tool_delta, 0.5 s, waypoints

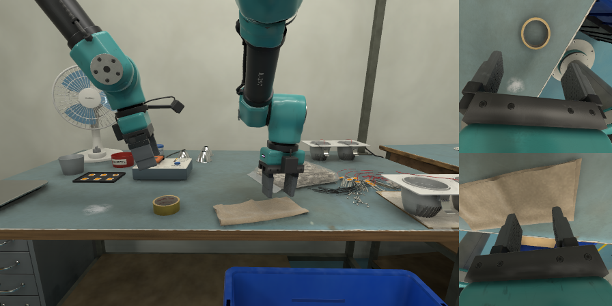R 121 224 548, -5 100 -2, 96 6 26, 48. L -188 140 539, 25 97 6, 22 0 -98, 90. Camera 277, 0 23 97, 100 -1 0

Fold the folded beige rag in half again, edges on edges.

R509553505501500499500 L500500500
